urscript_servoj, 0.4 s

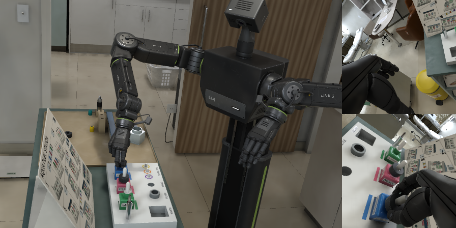R joints 103 36 -124 102 66 -33 48, 551 -89 98, -1 -1 -100, 82 57 -1, 25, tips 12 20 104, 21 58 105, 5 58 105, -8 34 48, -18 34 43. L joints -3 105 16 123 86 -63 42, 453 345 289, 0 0 -100, -100 0 0, 81, tips 13 10 103, 18 -89 104, 3 -90 105, -11 -90 102, -24 -88 86. Torso joints 784. Base. Camera 1403 860 836, -69 -61 -39, -69 71 11
servoj([1.8016, 0.6260, -2.1625, 1.7872, 1.1448, -0.5761, 0.8463]) # right
rq_move(175) # right
set_thumb([0.012, 0.020, 0.104]) # right
set_index([0.021, 0.058, 0.105]) # right
set_middle([0.005, 0.058, 0.105]) # right
set_ring([-0.008, 0.034, 0.048]) # right
set_little([-0.018, 0.034, 0.043]) # right
servoj([-0.0597, 1.8261, 0.2795, 2.1522, 1.4924, -1.0968, 0.7252]) # left
rq_move(0) # left
set_thumb([0.013, 0.010, 0.103]) # left
set_index([0.018, -0.089, 0.104]) # left
set_middle([0.003, -0.090, 0.105]) # left
set_ring([-0.011, -0.090, 0.102]) # left
set_little([-0.024, -0.088, 0.086]) # left
set_torso([0.784])
set_base([0.000, 0.000, 0.0000])

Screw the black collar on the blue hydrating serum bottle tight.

servoj([1.7119, 0.4638, -2.0294, 1.8002, 0.9279, -1.2624, 1.8515]) # right
rq_move(221) # right
set_thumb([0.014, 0.038, 0.099]) # right
set_index([0.019, 0.048, 0.103]) # right
set_middle([0.005, 0.049, 0.102]) # right
set_ring([-0.008, 0.035, 0.048]) # right
set_little([-0.018, 0.034, 0.044]) # right
servoj([-0.0597, 1.8270, 0.2803, 2.1511, 1.4939, -1.0966, 0.7244]) # left
set_base([0.000, 0.000, 0.0005])
